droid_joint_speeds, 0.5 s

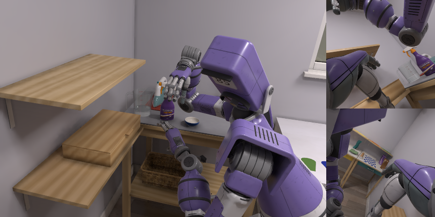R joints 102 35 -15 127 109 -89 12, 337 -51 316, 4 40 -91, 16 90 40, 96, tips 15 -12 123, 21 106 124, 4 106 126, -13 107 122. L joints 46 17 -63 130 -37 -32 51, 395 -160 90, 63 -64 -44, -31 32 -90, 96, tips 15 12 123, 21 -106 124, 4 -107 125, -13 -107 121. Torso joints 355. Base. Camera 183 864 676, 20 -90 -40, -97 -25 6

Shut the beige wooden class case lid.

[0.01, 0.01, 0.01, 0.02, 0.01, 0.00, 0.02, 0.00, 0.000, 0.000, 0.000, 0.000, 0.000, 0.000, 0.000, 0.000, 0.000, 0.000, 0.000, 0.000, -0.01, 0.00, -0.01, 0.02, -0.01, -0.01, -0.01, 0.00, 0.000, 0.000, 0.000, 0.000, 0.000, 0.000, 0.000, 0.000, 0.000, 0.000, 0.000, 0.000, 0.000, -0.041, 0.000, 0.000]
